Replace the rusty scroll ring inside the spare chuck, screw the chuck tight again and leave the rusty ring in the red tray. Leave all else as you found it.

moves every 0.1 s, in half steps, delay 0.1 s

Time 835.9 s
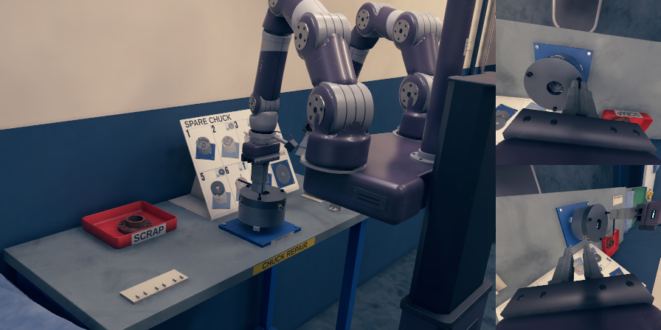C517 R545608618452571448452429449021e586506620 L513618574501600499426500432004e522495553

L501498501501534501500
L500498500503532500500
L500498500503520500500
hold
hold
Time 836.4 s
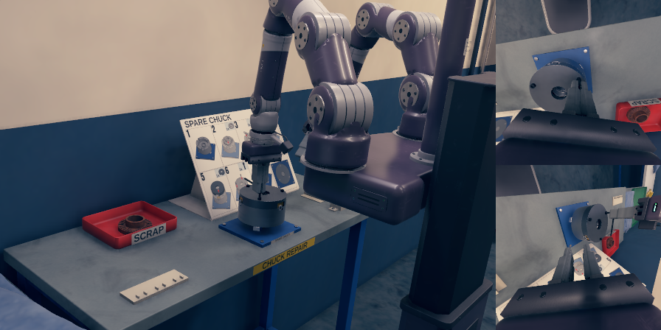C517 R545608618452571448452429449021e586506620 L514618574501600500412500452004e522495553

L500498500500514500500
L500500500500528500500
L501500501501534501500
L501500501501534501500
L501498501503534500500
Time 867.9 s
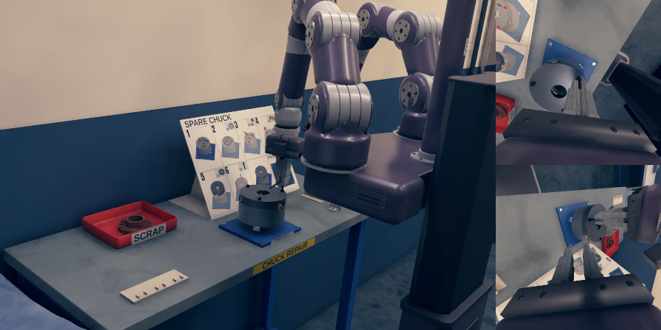C517 R545608618452571448452429448021e586506619 L530618589500600500588500453004e535498558

L500500494500490500500
hold
hold
hold
hold
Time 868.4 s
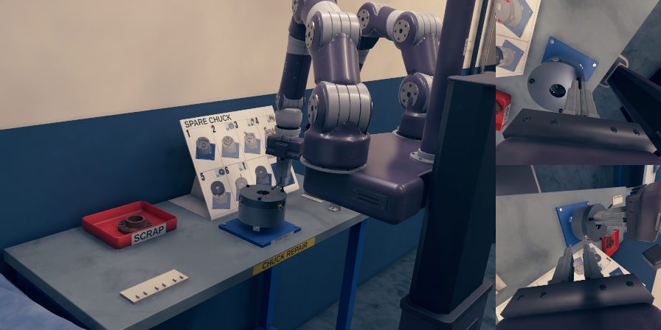C517 R545608618452571448452429448021e586506619 L530618589500600500591500458004e535498558

R500498497
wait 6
L500500494
hold
hold
L499500496499514499500
L499500496499528499500
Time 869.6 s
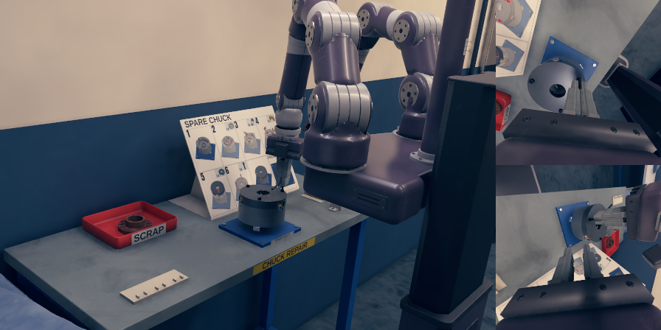C517 R545608618452571448452429448021e586506619 L530618589500600500590500457004e535498558

L499500496500534500500
L497500497500534500500
L497498497499534501500
L497498497499534501500
L497498497500534500500
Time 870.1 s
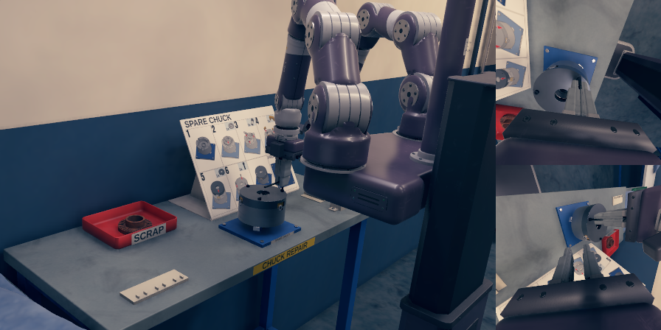C517 R545608618452571448452429448021e586506619 L530618589500600500574500432004e535498558

L497498497500532500500
Re501500499 L497498497500532500500e498498507
L497498497500534500500
L497498497500534500500
L497498497499534501500
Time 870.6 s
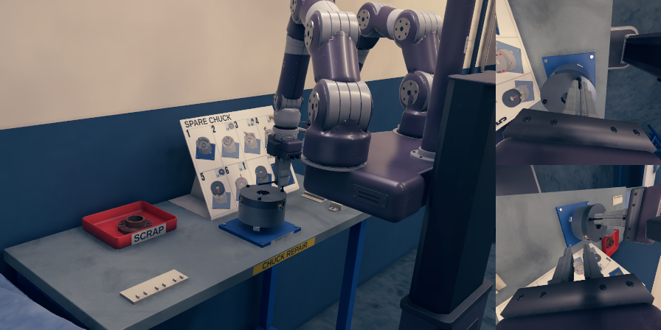C517 R545608618452571448452429448021e586506619 L529618589501600500550500414004e534498559

L497498497499534501500
L497498497501534501500
L497500497501534501500
L499500499499532501500
L497500497499522501500
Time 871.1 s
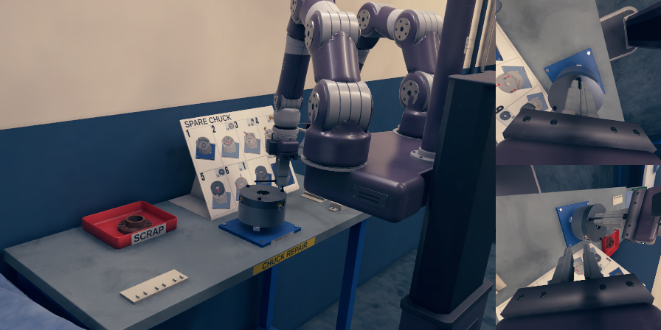C517 R545608618452571448452429448021e586506619 L529618590501600500522500403004e534498559

hold
hold
L497500497499512501500
L499500499499526501500
L499500499500534500500
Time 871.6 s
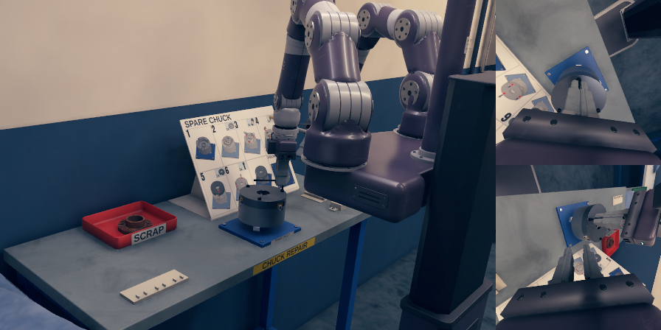C517 R545608618452571448452429448021e586506619 L529618590501600499510499401004e534498559

L499500499501534501500
L499500499501534501500
L499500499500534500500
L499500499500534500500
L499500499500532500500
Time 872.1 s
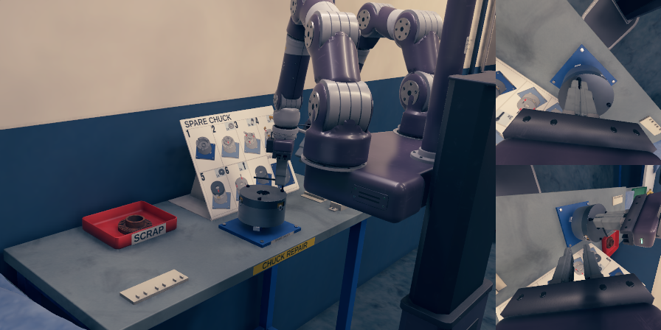C517 R545608618452571448452429448021e586506619 L529618591501600500480500402004e534499559

L499500499500520503500
hold
L497500497500502500500
hold
hold
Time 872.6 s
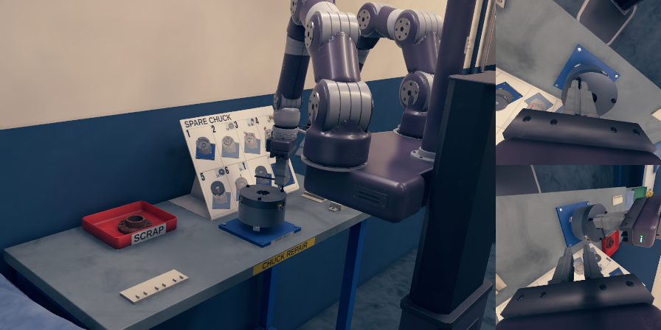C517 R545608618452571448452429448021e586506619 L529618591501600500468500405004e534499560

L499500499500512503500
L499500499501526501500
L500500500501534501500
L500500500501534501500
L499500499500534500500
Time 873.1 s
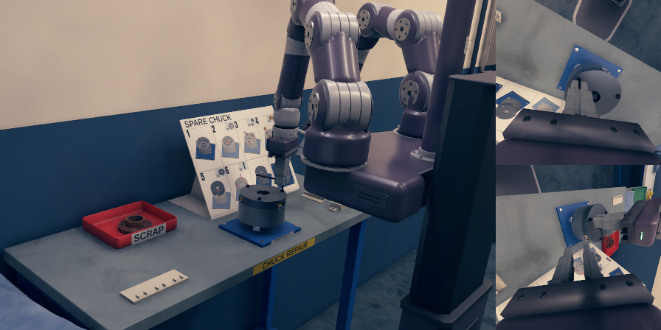C517 R545608618452571448452429448021e586506619 L529618591500600500451500413004e534499560

L499500499500534500500
L500500497501534501500
L500500497501532501500
L500500497500520500500
hold
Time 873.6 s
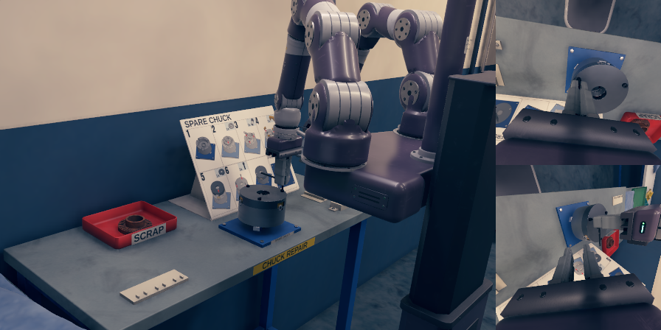C517 R545608618452571448452429448021e586506619 L529618591501600500428500431004e535499560

hold
L500500497500514500500
L500500497500528500500
L500500500500534500500
L500500500501534501500
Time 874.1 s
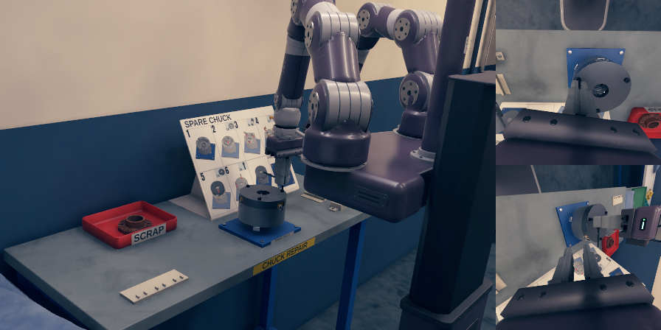C517 R545608618452571448452429448021e586506619 L530618592501600500419500441004e535499560

L500498500501534501500
L500498500501532501500
L500498500500532500500
L500498500500532500500
L499498499500520500500
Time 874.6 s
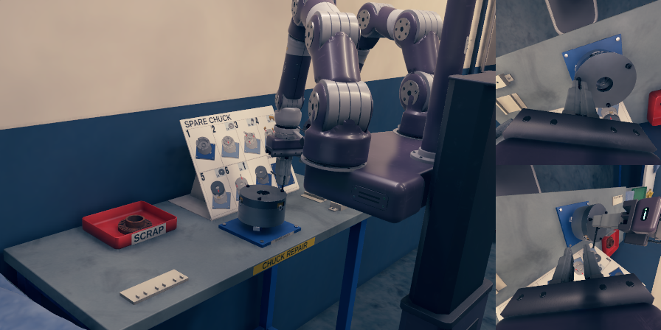C517 R545608618452571448452429448021e586506619 L530618592501600499405500468004e535499560

L499498499501508501500
hold
hold
L499498499500512500500
L500498500500526500500
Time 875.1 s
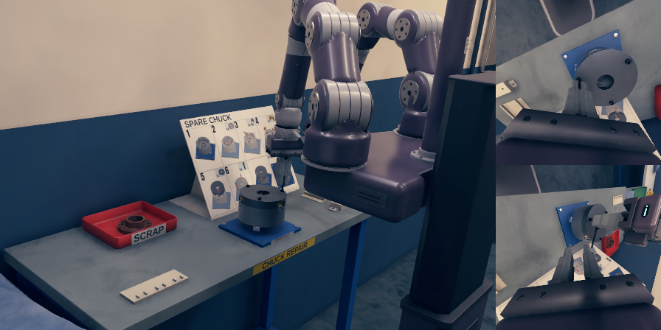C517 R545608618452571448452429448021e586506619 L530618592501600499403500475004e535499560

L501498499501534501500
L501498499501534501500
L501500499501534501500
L501500499500534500500
L501498499500534500500
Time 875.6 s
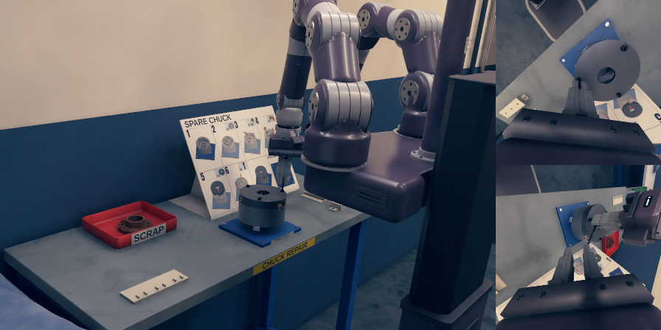C517 R545608618452571448452429448021e586506619 L531618592500600499400500504004e536499560

L501498499500532500500
L500498497500522500500
hold
L499498499
hold
